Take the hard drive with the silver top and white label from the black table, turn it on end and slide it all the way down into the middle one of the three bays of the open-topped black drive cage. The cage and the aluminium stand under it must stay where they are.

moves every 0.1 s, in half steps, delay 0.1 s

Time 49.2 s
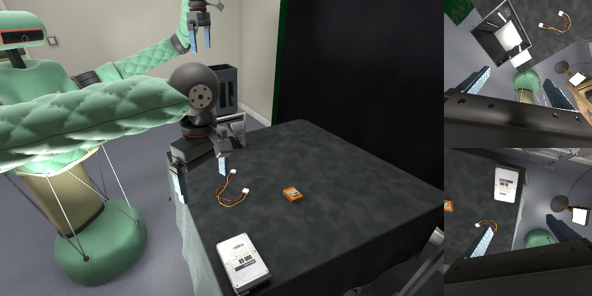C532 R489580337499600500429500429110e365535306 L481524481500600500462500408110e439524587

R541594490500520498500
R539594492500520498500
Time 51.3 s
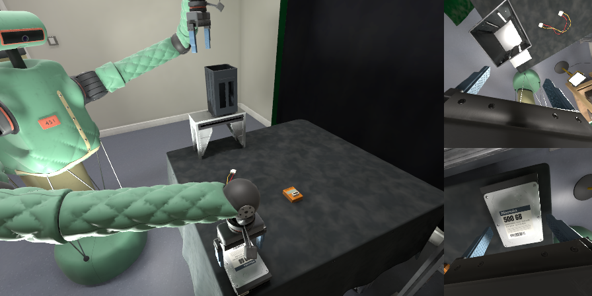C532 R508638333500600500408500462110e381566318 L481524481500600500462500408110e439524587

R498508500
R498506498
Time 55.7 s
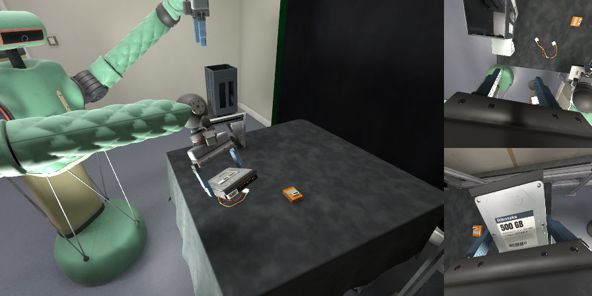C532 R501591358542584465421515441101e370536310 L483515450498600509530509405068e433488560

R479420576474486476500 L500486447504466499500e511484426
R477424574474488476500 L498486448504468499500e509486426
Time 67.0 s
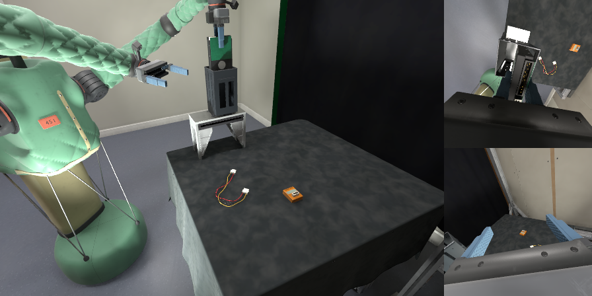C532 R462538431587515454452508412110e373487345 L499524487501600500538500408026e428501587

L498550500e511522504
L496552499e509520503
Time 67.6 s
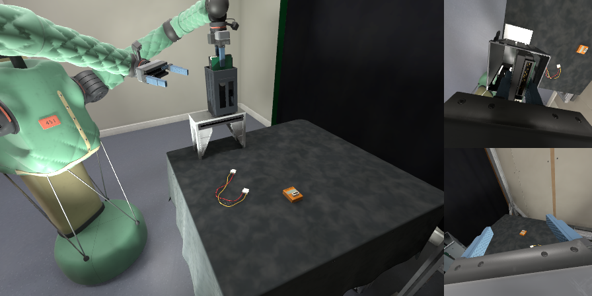C532 R462538431587515454452508412110e373487345 L499542487501600500538500408026e430508591

L496522499e510514497
L496510499e509510493
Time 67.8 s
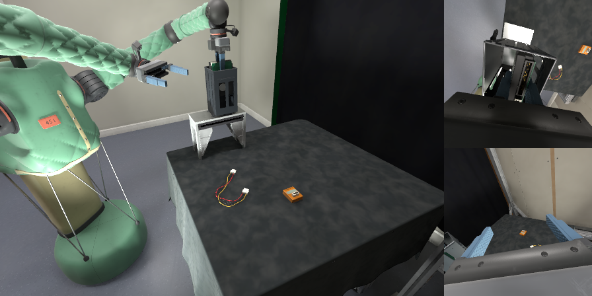C532 R462539431587515454452508412110e373487345 L499548487501600501538500408026e430510592

L496506499e509508493
L498504498e509506493
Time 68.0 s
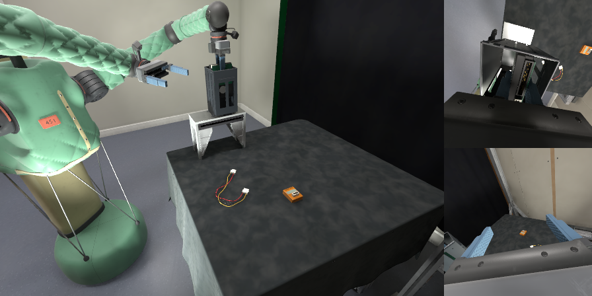C532 R462539431587515454452508412110e373487345 L499549487501600500538500408026e430511592

hold
hold
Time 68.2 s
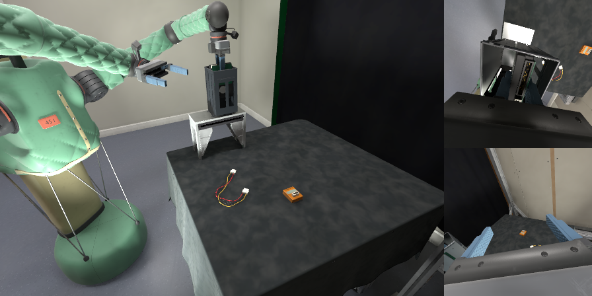C532 R462538431587515454452508412110e373487345 L499549487501600500538500408026e430511592

hold
L498494498
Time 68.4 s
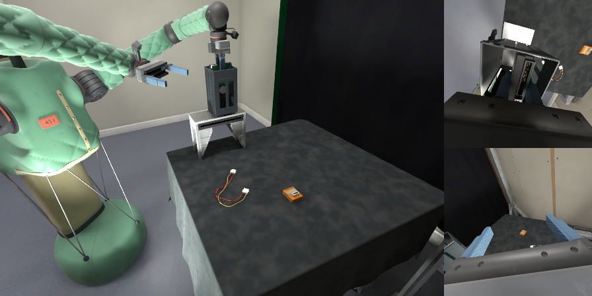C532 R462539431587515454452508412110e373487345 L499549487501600501538500408026e430511592

hold
hold
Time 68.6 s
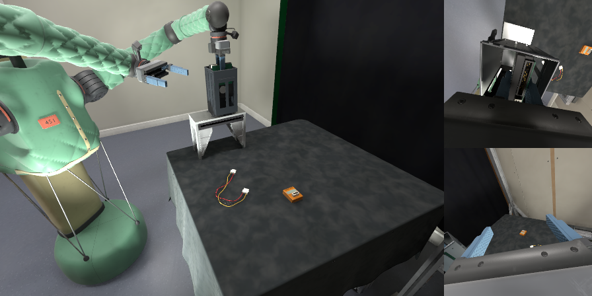C532 R462539431587515454452508412110e373487345 L499549487501600501538500408026e430511592

hold
L496492499
hold
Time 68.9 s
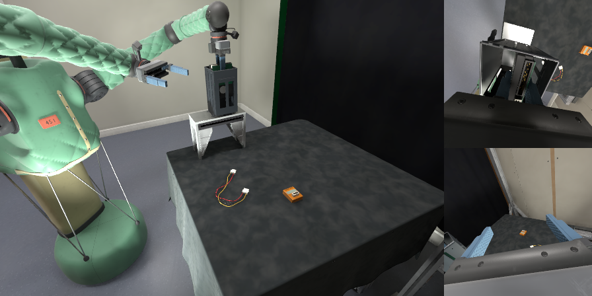C532 R462538431587515454452508412110e373487345 L499549487501600501538500408026e430511592

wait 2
L496492499500500500525
L496496499
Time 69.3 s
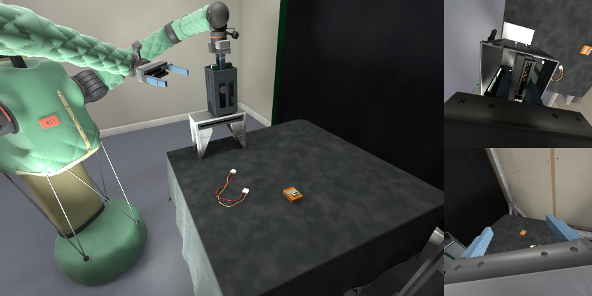C532 R462538431587515454452508412110e373487345 L499549487501600501538500408026e430511592

hold
hold
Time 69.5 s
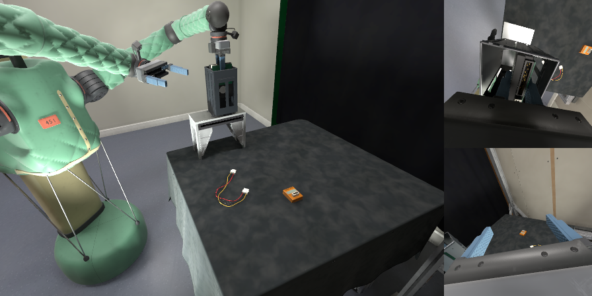C532 R462538431587515454452508412110e373487345 L499549487501600501538500408036e430511592

hold
L498490500
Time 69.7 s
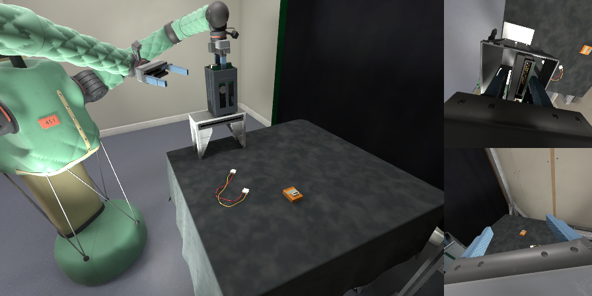C532 R462538431587515454452508412110e373487345 L499549487501600500538500408051e430511592

L498474500
L496448499500502498500
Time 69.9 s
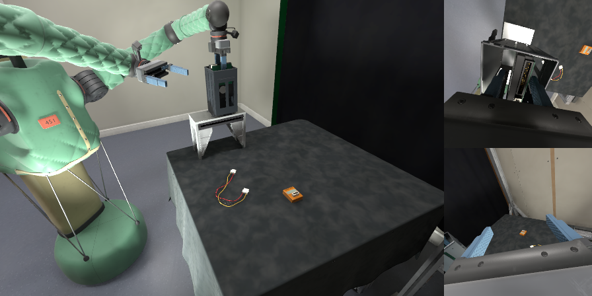C532 R462539431587515454452508412110e373487345 L499548487501600501538500408051e430511592

L496420499e501474478
L496406499e500466472
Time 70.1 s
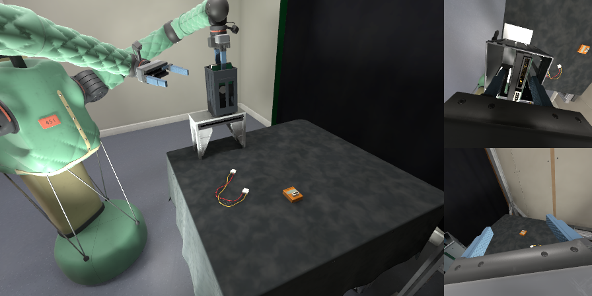C532 R462539431587515454452508412110e373487345 L499542487502600500538500407051e430510591

L495404497e501466469
L496422499e504474473
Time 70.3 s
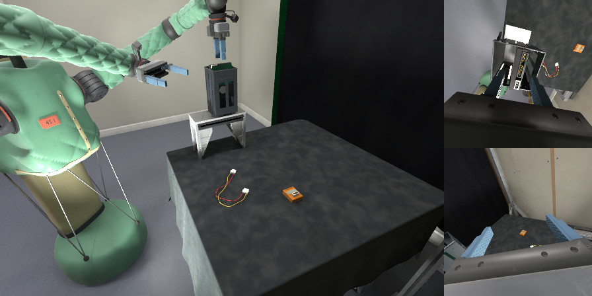C532 R462538431587515454452508412110e373487345 L499532487502600500537500407051e429505590

L498442498
L498468500
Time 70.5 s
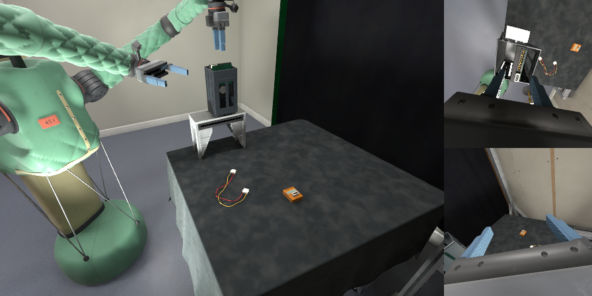C532 R462538431587515454452508412110e373487345 L499524487502600500537500407051e428502588

hold
hold
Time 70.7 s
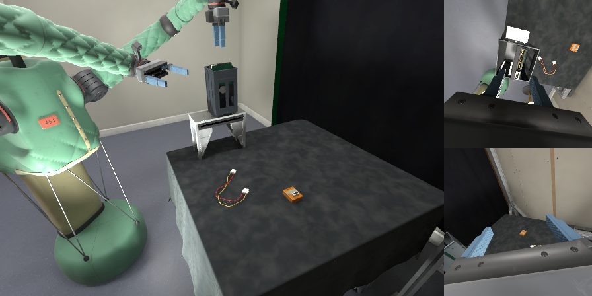C532 R462539431587515454452508412110e373487345 L499522487502600500538500407051e428501587

hold
hold
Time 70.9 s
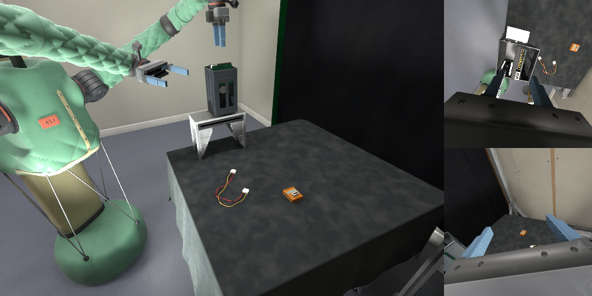C532 R462539431587515454452508412110e373487345 L499522487502600500538500407051e428501587

hold
hold
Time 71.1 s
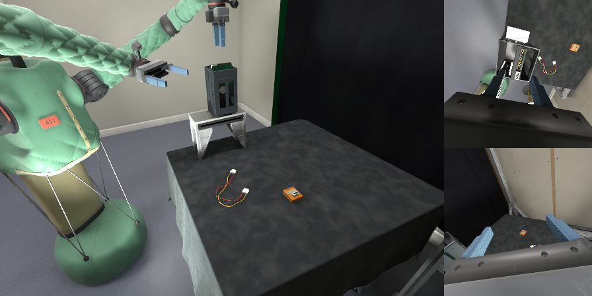C532 R462538431587515454452508412110e373487345 L499522487502600500538500407051e428501587

hold
hold
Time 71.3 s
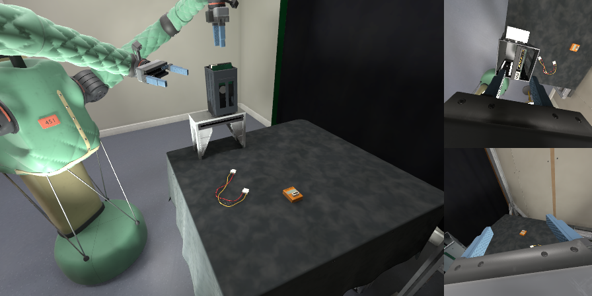C532 R462538431587515454452508412110e373487345 L499522487502600500537500407051e428501587

hold
hold
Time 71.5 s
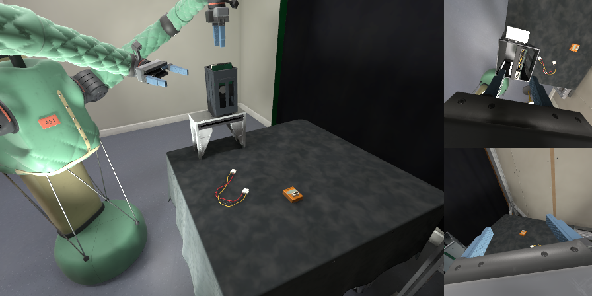C532 R462538431587515454452508412110e373487345 L499522487502600500537500407051e428501587

done
